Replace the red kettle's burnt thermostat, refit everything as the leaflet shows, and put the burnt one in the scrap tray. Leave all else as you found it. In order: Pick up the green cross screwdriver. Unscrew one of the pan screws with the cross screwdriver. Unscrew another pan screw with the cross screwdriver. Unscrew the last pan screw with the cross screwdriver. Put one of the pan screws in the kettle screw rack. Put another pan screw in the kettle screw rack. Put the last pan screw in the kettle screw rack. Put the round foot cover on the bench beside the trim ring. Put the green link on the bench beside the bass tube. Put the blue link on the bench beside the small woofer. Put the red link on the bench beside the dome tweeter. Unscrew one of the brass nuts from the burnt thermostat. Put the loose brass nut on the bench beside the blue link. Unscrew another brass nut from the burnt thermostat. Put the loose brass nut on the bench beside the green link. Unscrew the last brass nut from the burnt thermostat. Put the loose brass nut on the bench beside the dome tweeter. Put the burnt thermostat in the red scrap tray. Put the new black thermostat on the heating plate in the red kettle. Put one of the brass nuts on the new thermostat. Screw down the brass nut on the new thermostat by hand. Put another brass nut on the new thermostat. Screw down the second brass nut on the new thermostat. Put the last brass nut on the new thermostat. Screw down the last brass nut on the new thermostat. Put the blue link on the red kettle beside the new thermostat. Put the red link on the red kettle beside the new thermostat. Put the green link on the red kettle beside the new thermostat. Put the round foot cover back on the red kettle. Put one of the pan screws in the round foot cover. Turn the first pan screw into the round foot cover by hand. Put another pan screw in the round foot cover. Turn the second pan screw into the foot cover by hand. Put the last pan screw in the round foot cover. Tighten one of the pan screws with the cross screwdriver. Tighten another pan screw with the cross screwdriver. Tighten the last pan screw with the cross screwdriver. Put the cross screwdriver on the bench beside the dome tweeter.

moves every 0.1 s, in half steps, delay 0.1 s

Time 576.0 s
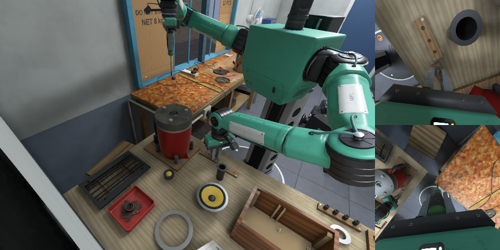C537 R486549470500600500477500597029e501522557 L542643382500600500404500471016e597560313

hold
L501498502
hold
hold
L503498500
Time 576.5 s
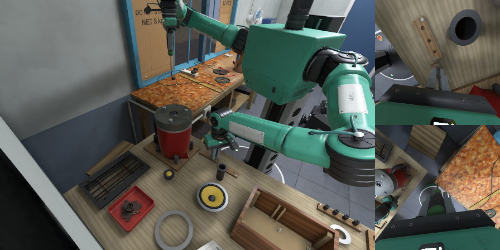C537 R486549470500600500477500597029e501522557 L541643382500600500404500471008e596560313

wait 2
L503488500
L503476500
L501458502
L500442503500496500500
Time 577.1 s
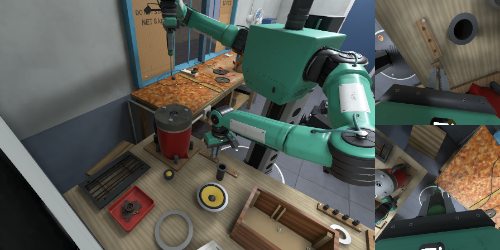C537 R486549470500600500477500597029e501522557 L542638382500600500404500471008e597558312

L498420504500468500500e499456496
L495402507500438500500
L492396509500424500500
L490398510500422500500
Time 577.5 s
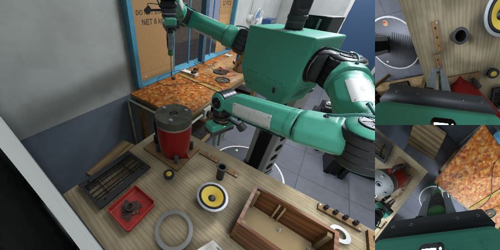C537 R486549470500600500477500597029e501522557 L540618384500600500423500436008e597548311

L489400509500424500500
L488400510502422499500e488448510
L485398510502422499500
L479400512500422500500
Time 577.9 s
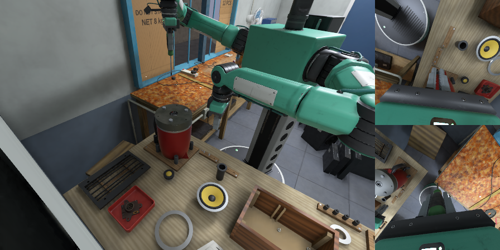C537 R486549470500600500477500597029e501522557 L537596386500600500471500404008e595537313

L462416523499422498500
L442436539499422498500
L428464547500422500500e433470554
L422488550500424503500e432478559
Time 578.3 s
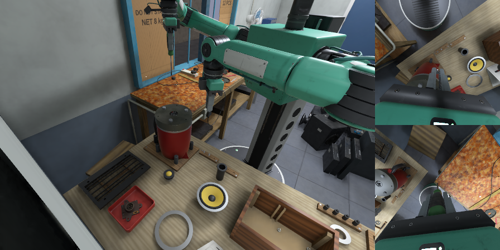C537 R486549470500600501477499597029e501522557 L525582393501600500530500404008e584528322

L420502551500424503500e430490563
L420504551498422501500e433494566
L425502547501422502500e442492565
L433500541500424503500e451494560
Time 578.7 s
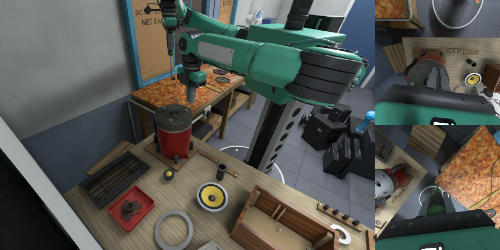C537 R485550470500600500477500597029e501522557 L507583405501600500578499437008e570525336

L448504528500422503500e462498548
L467512519500422503500
L483516508501422502500
L496518501500428500500
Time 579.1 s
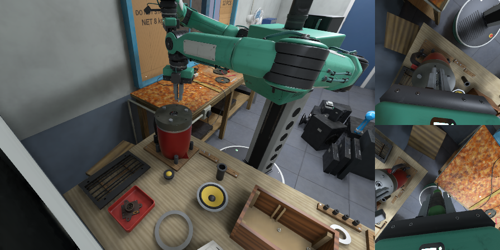C537 R486549470500600500477500597029e501522557 L498585410500600500600500491008e564524344

L502512499500454500500
hold
hold
hold
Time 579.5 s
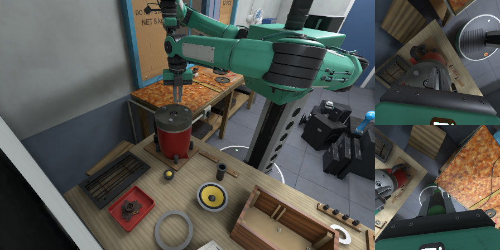C537 R486549470500600500477500597029e501522557 L498587410500600500599500511008e564524344

hold
L502498499
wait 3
L503500500
L500502500
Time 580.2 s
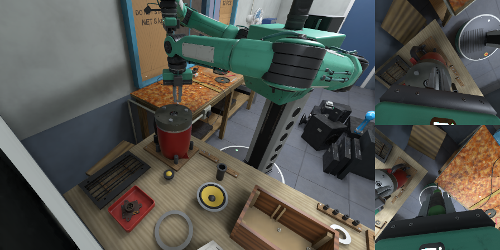C537 R486549470500600500477500597029e501522557 L498587410500600500599500511008e564524344

L500506500
L500506500
L500504497
L500504497
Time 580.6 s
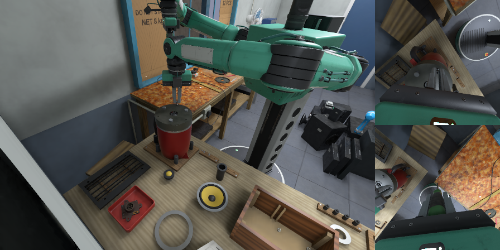C537 R486549470500600500477500597029e501522557 L497588410500600500599500511008e563525344

L503506498
L504506499
L503498500
hold
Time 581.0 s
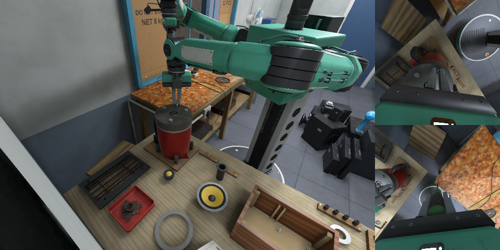C537 R486549470500600500477500597029e501522557 L497589410500600500599500511008e563526344

hold
L503498498
hold
hold
hold
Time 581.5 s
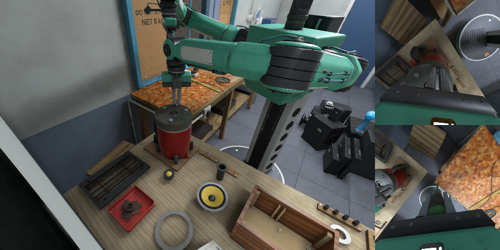C537 R486549470500600500477500597029e501522557 L497589409500600500599500511008e563526344

hold
L503500498500540500500
L503502498500582500500
L503502498500594500500
L503500500501596502500
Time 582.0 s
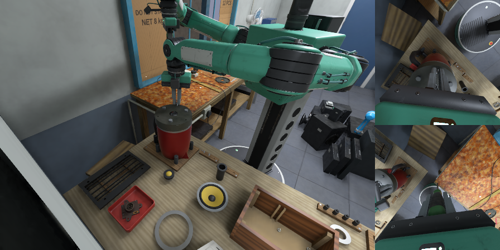C537 R486549470500600500477500597029e501522557 L497590409500600500596500472008e563528344

L504498502501596502500
L503496500500596500500
L502498499498594501500
L500500500500588500500
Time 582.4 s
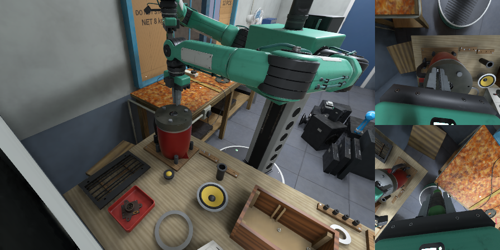C537 R486549470500600500477500597029e501522557 L497589409500600500553500415008e563531343

L500498497500556500500
L502498496501514502500
L503498495501462502500
L505498496500422500500
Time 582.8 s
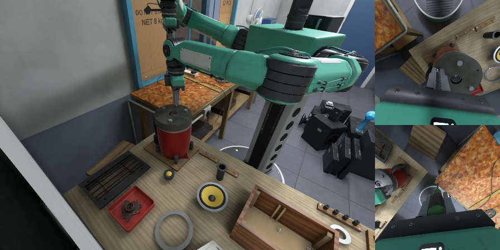C537 R486549470500600500477500597029e501522557 L497590409500600500527500404008e563532343

L504498499500406500500
L506500501500404500500
L505498503500404500500e498486507
L502498503500404500500
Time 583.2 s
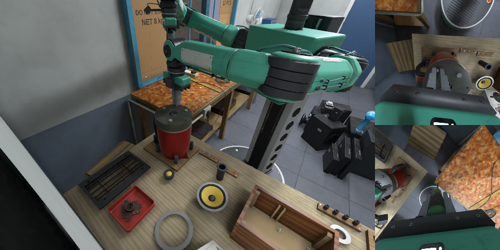C537 R486549470500600500477500597029e501522557 L497590409500600500583500444008e563529343

L501498502500404500500
L502500499500410500500
L503500498500446500500
L503498498500482500500
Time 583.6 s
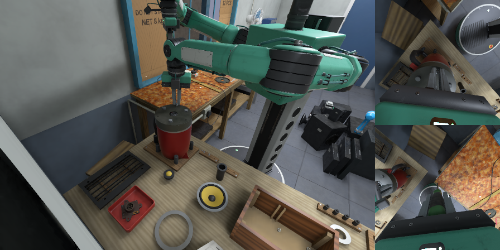C537 R486549470500600500477500597029e501522557 L497590409500600500600500508008e563527344

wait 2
L503498500500500500500
L503502500
L503504498
L504498499
hold
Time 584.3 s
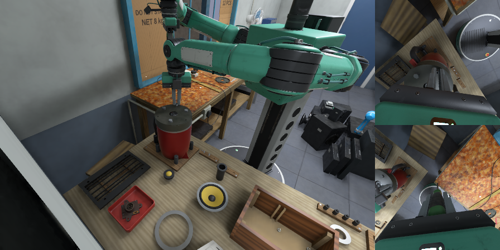C537 R486549470500600500477500597029e501522557 L497590409500600500599500511008e563527344

hold
L502498499
hold
hold
L504500499500540500500
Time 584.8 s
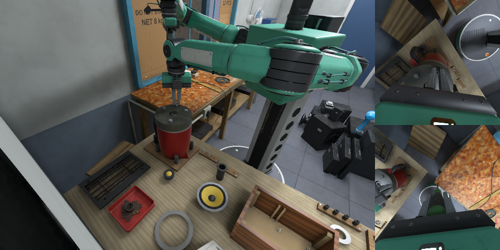C537 R486549470500600500477500597029e501522557 L497590409500600500599500511008e563527344

L506500501500582500500
L503500500500594500500
L501500502500596500500
L500500500500596500500
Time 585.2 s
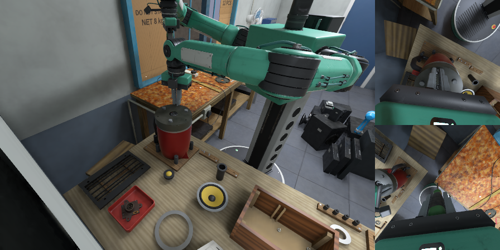C537 R486549470500600500477500597029e501522557 L497590409500600500585500447008e563529344

L500500497500596500500
L503502498501596502500
L505502496501596502500
L506502498500596500500
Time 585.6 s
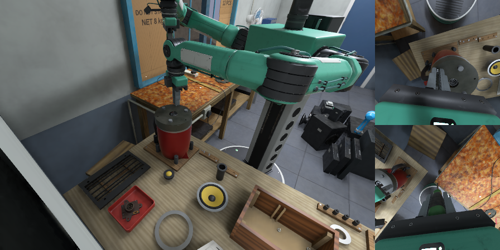C537 R486549470500600500477500597029e501522557 L497590409500600500527500404008e563532343

L507502499500596500500
L507502502500596500500
L505504503500584500500
L502504503500516500500
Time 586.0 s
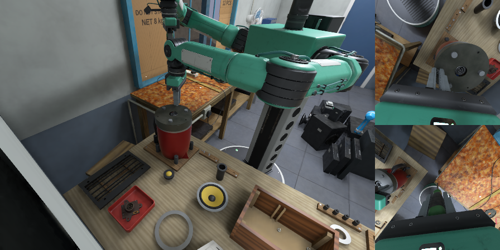C537 R486549470500600500477500597029e501522557 L497590409500600500460500408008e563534343

L500504503500442500500
L497504500500408500500e498494504
L499504496500402500500
L502504493500400500500
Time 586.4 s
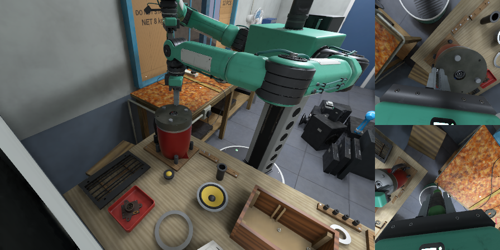C537 R486549470500600500477500597029e501522557 L497590410500600500514500401008e562533343

L504504492500400500500
L508502494500400500500
L507502497500402500500e503488500
L508502501500402500500e501484504
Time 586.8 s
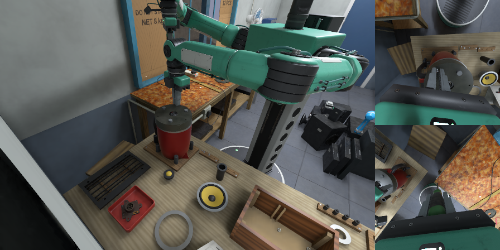C537 R486550470500600500477500597029e501522557 L497590409500600500577500436008e563530343

L507504502500402500500
L503504500500400500500
L499504498502408499500
L500504497502442499500
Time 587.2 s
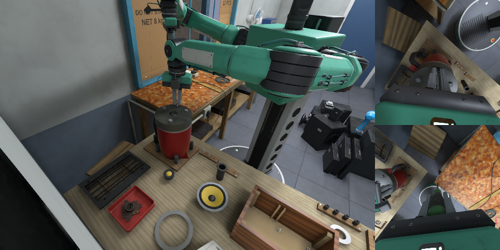C537 R486549470500600500477500597029e501522557 L497590409500600500600500501008e563527344

L502504499500478500500
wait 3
L503506498
L504508499
L504510499
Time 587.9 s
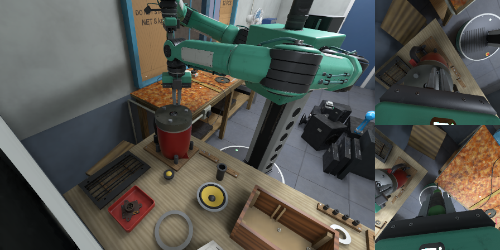C537 R486549470500600500477500597029e501522557 L497590409500600500599500510008e563527344

L502498499
hold
hold
hold
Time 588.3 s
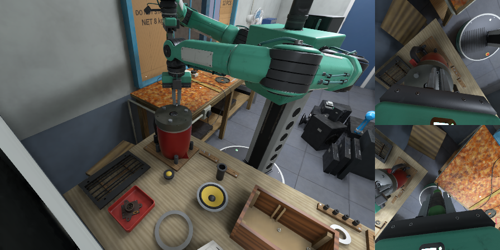C537 R485550470500600500477500597029e501522557 L497590409500600500599500511008e563527344

hold
L504498499
L504490499
L503472500
L501468502
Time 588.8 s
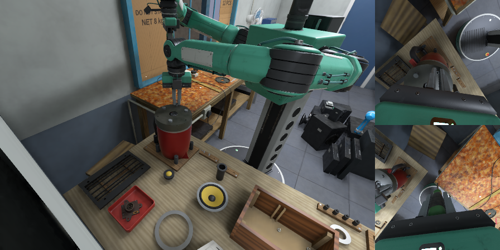C537 R486549470500600500477500597029e501522557 L497589409500600500599500511008e564526344

L503478500
L503492500
L502504499
L504508499
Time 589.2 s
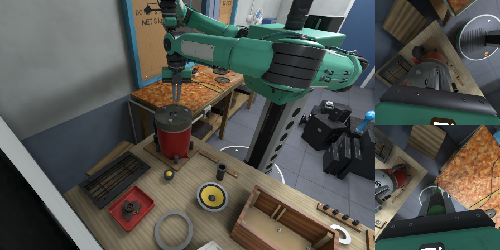C537 R486549470500600500477500597029e501522557 L497585409500600500599500511008e564525344

L504504499
hold
hold
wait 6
L503504498
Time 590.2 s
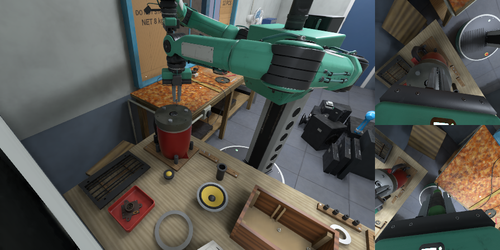C537 R486549470500600500477500597029e501522557 L497586409500600500599500511008e564525344

L503508498
L503508498
L503508498
L504508499
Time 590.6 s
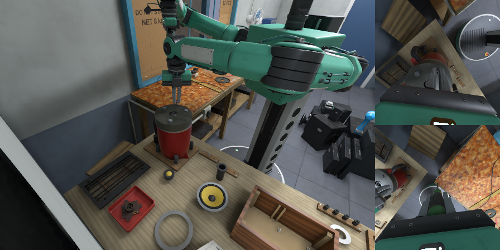C537 R486549470500600500477500597029e501522557 L497588409500600500599500511008e564526344

L504506499
L504506499
L502508499
L502508499
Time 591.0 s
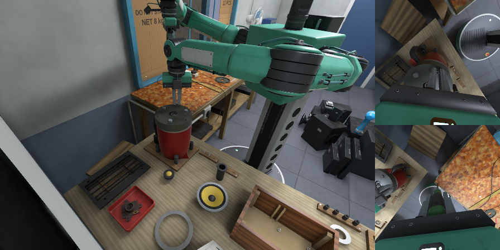C537 R486549470500600500477500597029e501522557 L497590409500600500599500511008e563527344

L504498499
hold
hold
hold
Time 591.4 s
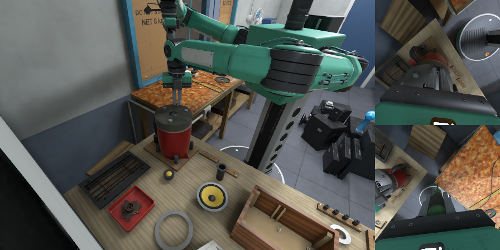C537 R486549470500600500477500597029e501522557 L497590409500600500599500511008e564527344

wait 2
L502498499500540500500
L502500499500580500500
L502500499500596500500
L503500500500596500500
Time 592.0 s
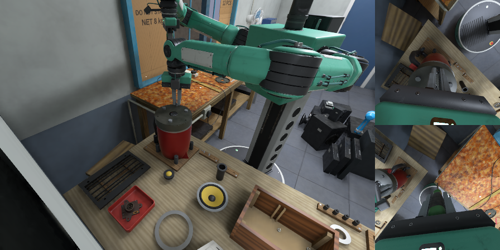C537 R486549470500600500477500597029e501522557 L497590409500600500596500473008e563529343

L503500500500596500500
L503500500500596500500
L501500502501596502500
L500502500501590502500
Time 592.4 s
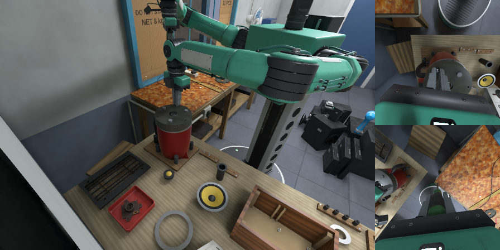C537 R486549470500600500477500597029e501522557 L497590409500600500553500415008e563532343

L500502497500556500500
L502502496500514500500
L502500496500462500500
L505500496500422500500
